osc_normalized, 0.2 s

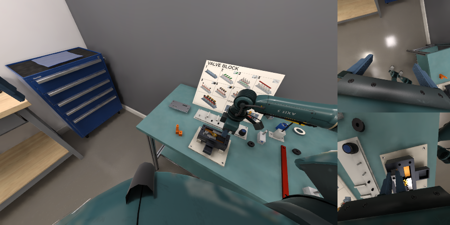R 374 -338 933, 0 0 -100, -74 67 0, 11. L 403 400 1209, 24 8 -97, 34 -94 0, 110. Base. Head -10 45. Camera 109 -14 1394, 70 -12 -71, -17 -98 0

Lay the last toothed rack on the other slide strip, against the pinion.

[0.000, 0.000, 0.000, 0.000, 0.000, 0.000, 0.53, 0.000, 0.000, 0.000, 0.000, 0.000, 0.000, -1.00, 0.000, 0.000, 0.000, 0.000, 0.000]
